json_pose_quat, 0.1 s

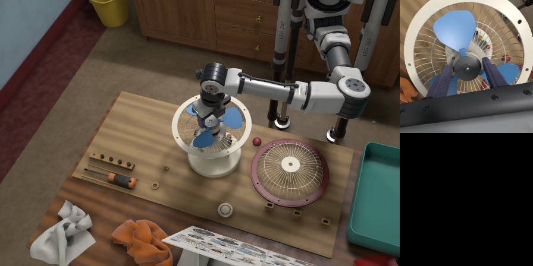R 646 -246 222, -9 -15 -98, -87 49 0, 58. Base. Camera 1351 94 1297, -49 -27 -83, -37 93 -8
{"arm": {"position": [0.646, -0.246, 0.222], "rotation": [0.076, 0.501, -0.861, 0.044], "gripper": 0.058}, "base": [0.000, 0.000, 0.000]}

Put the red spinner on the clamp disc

{"arm": {"position": [0.646, -0.246, 0.232], "rotation": [0.075, 0.501, -0.861, 0.044]}}
